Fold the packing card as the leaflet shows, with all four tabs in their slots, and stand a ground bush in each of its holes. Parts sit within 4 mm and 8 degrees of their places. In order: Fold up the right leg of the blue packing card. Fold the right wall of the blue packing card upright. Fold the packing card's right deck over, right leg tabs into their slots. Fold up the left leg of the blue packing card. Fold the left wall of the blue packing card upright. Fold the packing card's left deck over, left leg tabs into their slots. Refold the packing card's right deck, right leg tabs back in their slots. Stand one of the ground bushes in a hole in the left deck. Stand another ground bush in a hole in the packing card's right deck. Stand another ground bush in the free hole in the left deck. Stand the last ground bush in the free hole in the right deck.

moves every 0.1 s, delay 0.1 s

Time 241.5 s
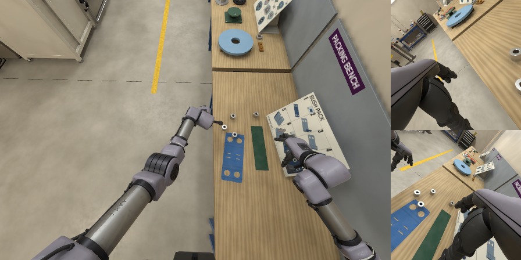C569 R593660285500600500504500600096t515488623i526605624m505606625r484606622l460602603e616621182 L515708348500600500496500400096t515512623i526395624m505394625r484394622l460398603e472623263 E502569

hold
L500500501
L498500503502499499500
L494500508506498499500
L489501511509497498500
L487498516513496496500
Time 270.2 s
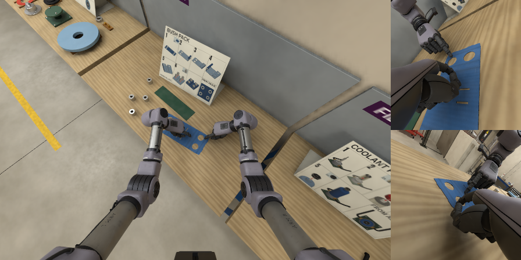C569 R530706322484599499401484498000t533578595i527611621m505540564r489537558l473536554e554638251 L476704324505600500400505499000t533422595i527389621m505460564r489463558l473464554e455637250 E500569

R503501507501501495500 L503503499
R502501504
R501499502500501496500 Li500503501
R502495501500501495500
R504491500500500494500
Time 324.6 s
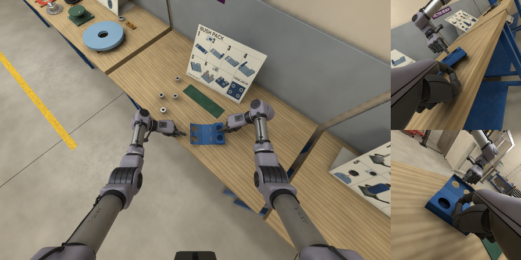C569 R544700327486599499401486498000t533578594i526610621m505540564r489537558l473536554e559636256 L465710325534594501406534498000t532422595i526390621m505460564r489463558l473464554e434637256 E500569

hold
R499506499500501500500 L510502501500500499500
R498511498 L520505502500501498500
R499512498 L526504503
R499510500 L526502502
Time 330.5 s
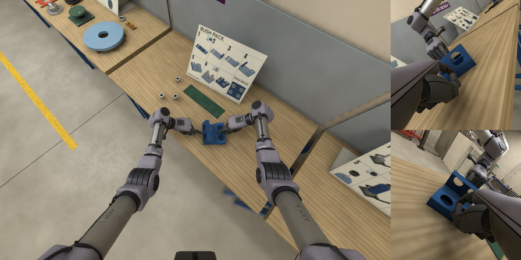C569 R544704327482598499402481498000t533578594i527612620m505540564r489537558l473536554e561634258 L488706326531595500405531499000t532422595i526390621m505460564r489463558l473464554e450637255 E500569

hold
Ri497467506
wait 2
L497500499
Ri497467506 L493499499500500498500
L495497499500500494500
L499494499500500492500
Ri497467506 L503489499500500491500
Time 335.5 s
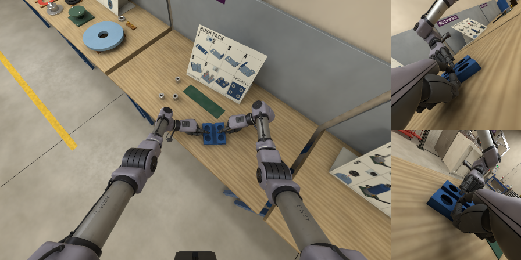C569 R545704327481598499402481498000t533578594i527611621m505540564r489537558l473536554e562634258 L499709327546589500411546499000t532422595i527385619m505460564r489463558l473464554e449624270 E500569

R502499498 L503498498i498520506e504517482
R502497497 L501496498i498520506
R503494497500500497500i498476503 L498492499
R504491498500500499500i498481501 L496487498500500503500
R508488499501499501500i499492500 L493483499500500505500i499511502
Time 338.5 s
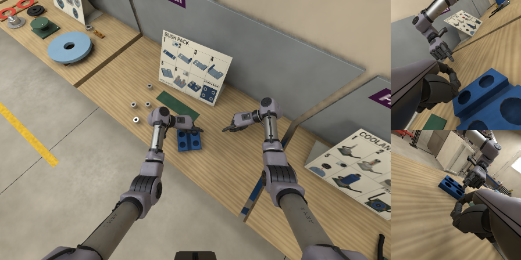C569 R546694329478598498403478492000t533578594i526610621m505540564r489537558l473536554e566633259 L487695325531595503405531492000t532422595i526390622m505460564r489463558l473464554e452639249 E500569

R450504478500497502500 L452500481499497509500
R452504478 L458503486499500508500
R455505480 L465507489498500507500
R459508484 L477510494499500506500
R466511488 L488512497
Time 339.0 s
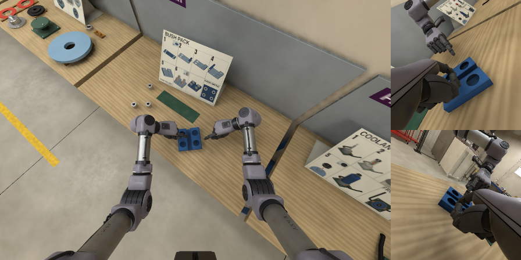C569 R521696318476597497404476488000t533578594i526610621m505540564r489537558l473536554e551642248 L465696317516599502402516488000t532422595i526390622m505460564r489463558l473464554e443646238 E500569

R477513493 L497511499
R486512497 L500510500500500501500
R492511499 L501511501
R497510499 L501510501
R500509500 L500510500i500501500
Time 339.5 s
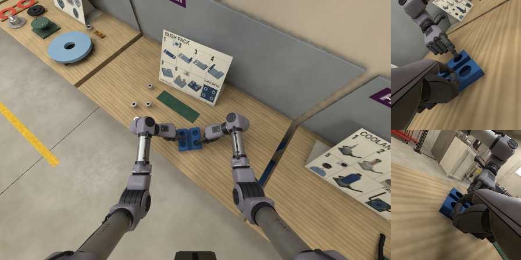C569 R511702315476597497404476488000t533578594i526610621m505540564r489537558l473536554e542643245 L463702317514599502402514488000t532422595i527388621m505460564r489463558l473464554e442646238 E500569

R502507500 L500511499
R504504500 L501510499
R505502500
R506500500 L502508498
R505500500 Li499507503
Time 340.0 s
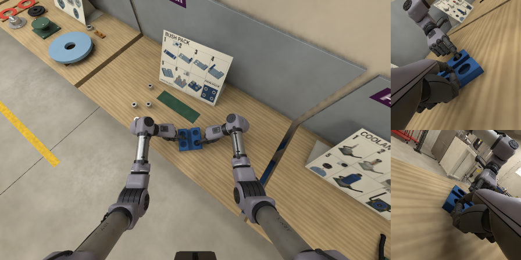C569 R512705315476597497404476488000t533578594i526610621m505540564r489537558l473536554e543642246 L463703317517599502402517489000t532422595i527384618m505460564r489463558l473464554e440645239 E500569

R505500500 Li499508503
R505500499
Li499509504
R503500499 Li499510505
Li499511505
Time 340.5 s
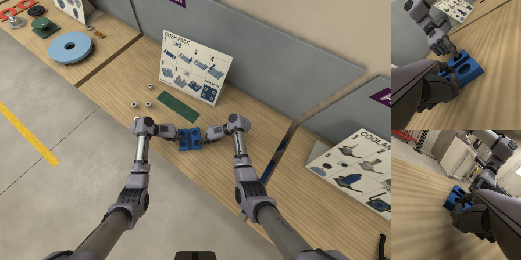C569 R514705315476597497404476488000t533578594i526610621m505540564r489537558l473536554e544642246 L463703317517598502402517489000t532422595i527384618m505460564r489463558l473464554e440645239 E500569

hold
Li499514505
hold
Li498514506
Li498514506
Li498515506
Li498516506
Ri500498501
hold
Li498516505
R501500499
hold
Li498517505
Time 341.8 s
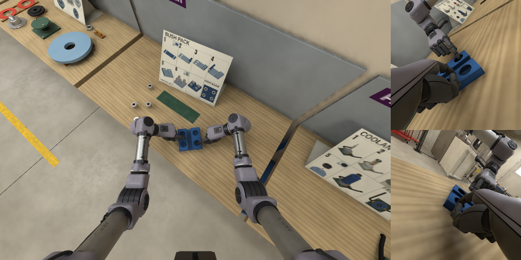C569 R514705315476597497404476488000t533578594i526611621m505540564r489537558l473536554e544642246 L464703317518598502402518489000t532422595i527387621m505460564r489463558l473464554e440645239 E500569

hold
Li498518505
Li498519505
R503500499i500498500 Li498519505
R504500499 Li498520505
R504500499 Li498520505
R504500499i500496501 Li498521505
hold
Ri500496502 Li498521505
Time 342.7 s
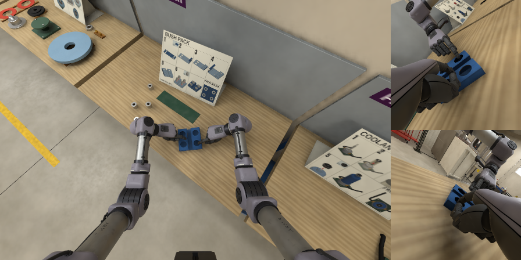C569 R515705315476597497404476488000t533578594i527613620m505540564r489537558l473536554e545642246 L464703317518598502402518489000t532422595i527388620m505460564r489463558l473464554e440645239 E500569

R502501499
Li498522505
Ri499493503
Ri499492503
Ri499491503 Li498522506
Ri499490503 Li498523506
hold
Ri499490503
R503501499 Li498524506
R504501499i499490504
R505501499
R506501499 Li498525506
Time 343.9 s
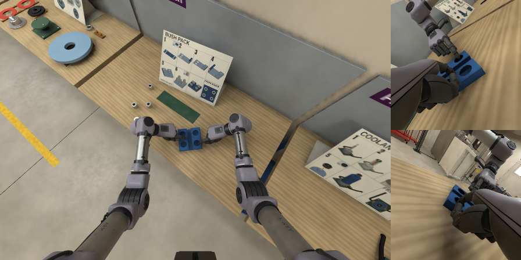C569 R515705315476597497404476488000t533578594i527612620m505540564r489537558l473536554e545642246 L464703317518598502402518489000t532422595i527389621m505460564r489463558l473464554e441645239 E500569

Ri499488504
R505502499i499488504
Ri499490503
Li498525505
R501501498500500500500
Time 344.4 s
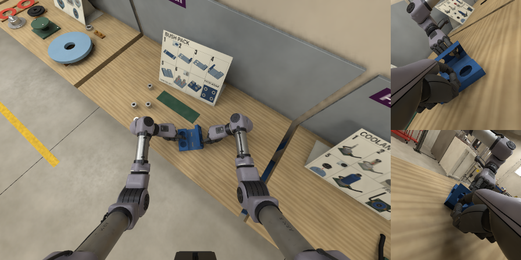C569 R516705315476597497404476488000t533578594i526605623m505540564r489537558l473536554e546642246 L464703317519598502402519489000t532422595i526390621m505460564r489463558l473464554e440645239 E500569

hold
Ri500497501
hold
Ri500498501
Ri500499500
Ri500499500
R500501499500500502500i500499500
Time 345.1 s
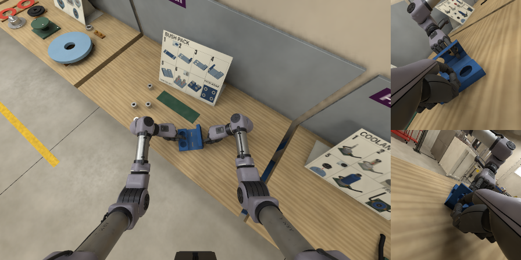C569 R516705315476597497404476489000t533578594i526606623m505540564r489537558l473536554e546643246 L464703317519598502402519489000t532422595i526390621m505460564r489463558l473464554e440645239 E500569

R499500499499500505500i500501500 Li498524505
R499498499499500508500i500502500
R501496499499500509500i500503499
R504495500499500508500i500503499
R508493500500500505500
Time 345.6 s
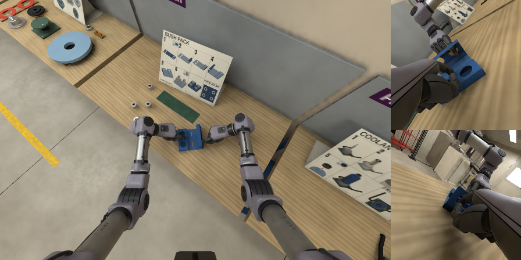C569 R516704315465594496407465489000t533578594i526608622m505540564r489537558l473536554e549642247 L464703317519598502402519489000t532422595i526390621m505460564r489463558l473464554e440645239 E500569

R512494501 Li498523505
R515496501
R515499504500500499500
R512501507500500498500
R507502511500500497500
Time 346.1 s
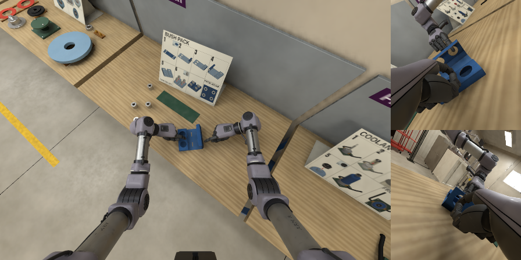C569 R523702317463593496408463489000t533578594i526610622m505540564r489537558l473536554e555641249 L464703317519598502402519489000t532422595i526390621m505460564r489463558l473464554e440645239 E500569

R502503514
R498503514500500498500
R496503511
R496502506
hold
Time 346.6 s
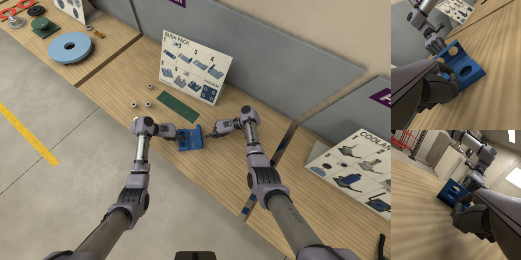C569 R523703323466594496407466489000t533578594i526610622m505540564r489537558l473536554e554636258 L464703317519598502402519489000t532422595i526390621m505460564r489463558l473464554e440645239 E500569

hold
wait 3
R499501499
hold
Li498522505
hold
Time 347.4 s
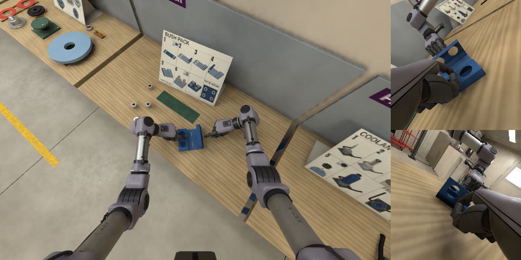C569 R523703324466594496407466489000t533578594i526610622m505540564r489537558l473536554e554635259 L464703317519598502402519489000t532422595i526390621m505460564r489463558l473464554e440645239 E500569

hold
R498504499500500499500
R496507499500500498500
R494507499500500498500
R493505499500500498500
R494502499
R494501498
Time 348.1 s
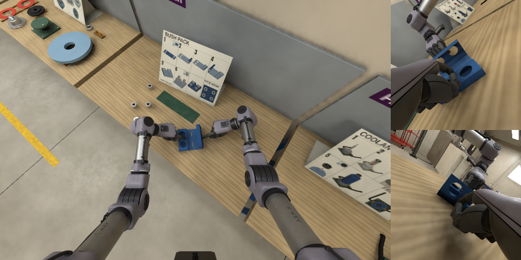C569 R521706324469595496406469489000t533578594i526609622m505540564r489537558l473536554e552635259 L464703317519598502402519489000t532422595i526390621m505460564r489463558l473464554e440645239 E500569

R494500498i500502499
R493500498
R493501498
R493501498i501506498
Ri501507497
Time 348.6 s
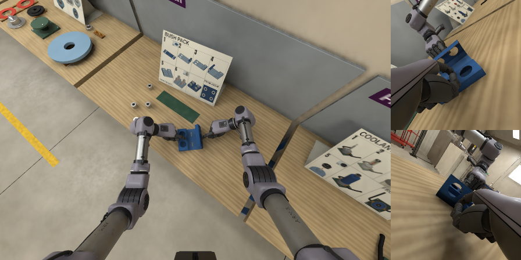C569 R519705323469595496406469489000t533578594i526605623m505540564r489537558l473536554e550635258 L464703317519598502402519489000t532422595i526390621m505460564r489463558l473464554e440645239 E500569

Ri501508497
Ri501509497
Ri501509497
Ri501510496
Ri501511496 Li498521505
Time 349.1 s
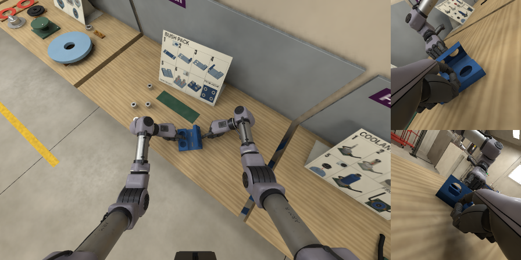C569 R519705323469595496406469489000t533578594i526606623m505540564r489537558l473536554e550635258 L464703318519598502402519489000t532422595i526390621m505460564r489463558l473464554e440645239 E500569

Ri501512495
R496501498
Ri501512495
hold
R496500498i501512495
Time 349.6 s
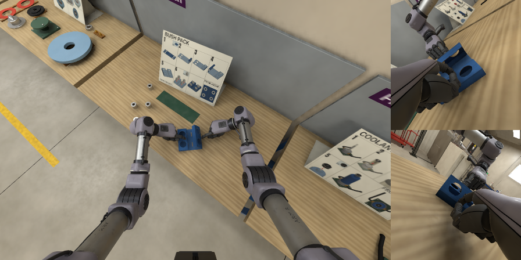C569 R519706323469595496405469489000t533578594i526607622m505540564r489537558l473536554e550635258 L464703318519598502402519489000t532422595i526390621m505460564r489463558l473464554e440645239 E500569

Ri501512495
Ri501513495
Ri501513494
hold
Ri501512494
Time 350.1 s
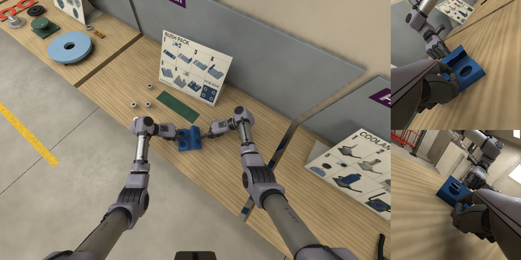C569 R519706323470595496405469489000t533578594i526610622m505540564r489537558l473536554e550635258 L464703318519598502402519489000t532422595i526390621m505460564r489463558l473464554e440645239 E500569

R498500499i501511495
R501500499500500502500
R504498499 Li498520505
R505495499500500502500i500497502
R502492499499500503500i499491504
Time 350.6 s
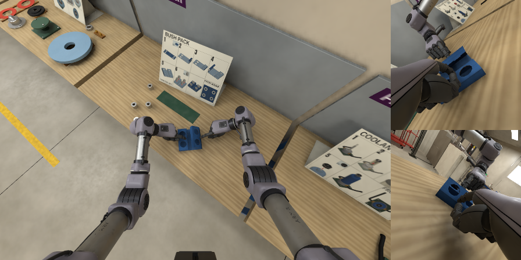C569 R519705323468595496406468489000t533578594i528621616m505540564r489537558l473536554e551635258 L464703318519598502402519489000t532422595i526390621m505460564r489463558l473464554e440645239 E500569

R498490499499500503500i499491504
R497491498i499494502 Li498521505
hold
hold
hold
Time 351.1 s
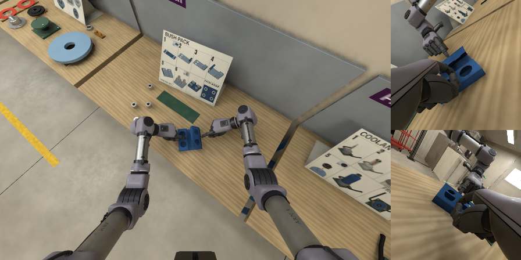C569 R519701323465594496407465489000t533578594i527611621m505540564r489537558l473536554e552636257 L464703318519598502402519489000t532422595i526390621m505460564r489463558l473464554e440645239 E500569

R497497494
R494493487500500499500
R492495482
R491498483500500499500
R493501487
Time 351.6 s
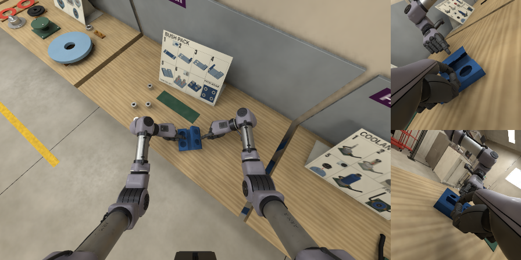C569 R517699319466594496407465489000t533578594i527611621m505540564r489537558l473536554e550640250 L464703318519598502402519489000t532422595i526390621m505460564r489463558l473464554e440645239 E500569

R495503491
R494507496
R490511498
R491512498
R495511498
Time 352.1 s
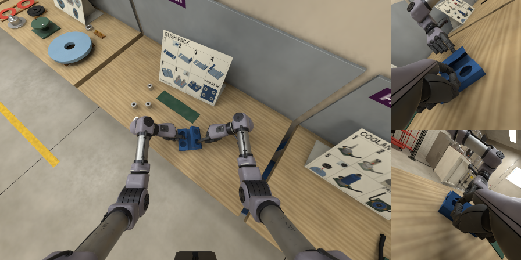C569 R513702315466594496407466489000t533578594i527611621m505540564r489537558l473536554e547642247 L464703318519598502402519489000t532422595i526390621m505460564r489463558l473464554e440645239 E500569

R498509499 Li498522505
R499507500
hold
R501502499
hold
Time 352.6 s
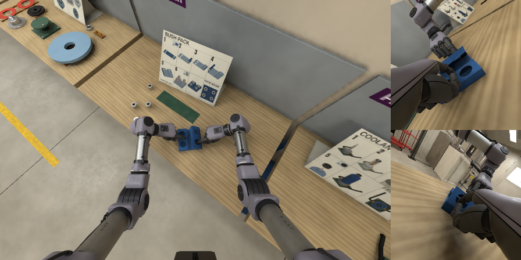C569 R511706315466594496407466489000t533578594i527611621m505540564r489537558l473536554e546641248 L464703318519598502402519489000t532422595i526390621m505460564r489463558l473464554e440645239 E500569

hold
hold
R502500499
R503500499
R503500499
R503500499
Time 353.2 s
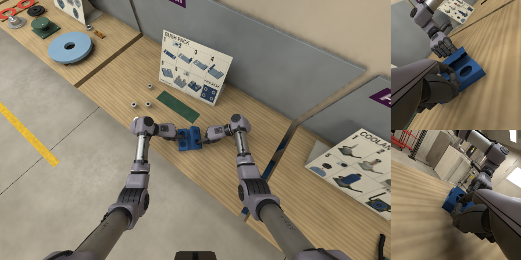C569 R512706315466594496407466489000t533578594i527611621m505540564r489537558l473536554e547641248 L464703318519598502402519489000t532422595i526390621m505460564r489463558l473464554e440645239 E500569

R504500499
R503501499
R502501500
R502500500i500498501
R502500499
